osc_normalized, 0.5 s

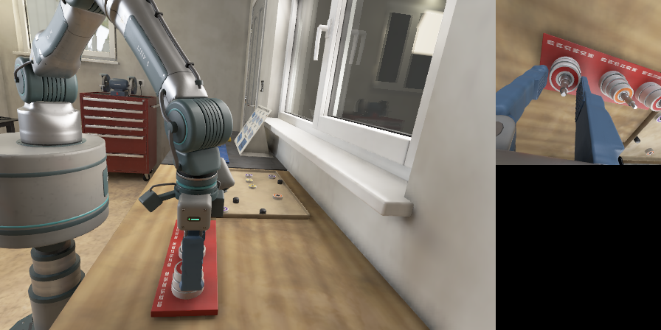R 268 -598 854, 4 9 -100, 39 92 10, 50. Base. Camera 116 -991 1156, 51 81 -27, 86 -51 9

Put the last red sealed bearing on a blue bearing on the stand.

[0.000, -0.003, 0.099, 0.000, 0.000, 0.000, -0.13, 0.000, 0.000, 0.000]
